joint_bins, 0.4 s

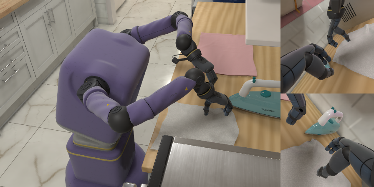R joints -49 133 87 91 89 -72 29, 661 -245 965, -1 0 -100, 96 29 -1, 59, tips 17 3 106, 26 78 106, 7 78 106. L joints 132 8 -90 89 68 -61 61, 610 -108 994, 26 -16 -95, -80 51 -31, 20, tips 17 -23 105, 26 -58 106, 7 -58 106. Torso joints 131. Camera 656 -1144 1730, -25 76 -61, 96 27 -6

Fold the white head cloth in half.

130 103 117 134 152 144 75 139 128 138 128 128 119 127 128 122 127 106 103 126 78 118 169 90 23 128 130 130 128 130 129 128 132 129 128
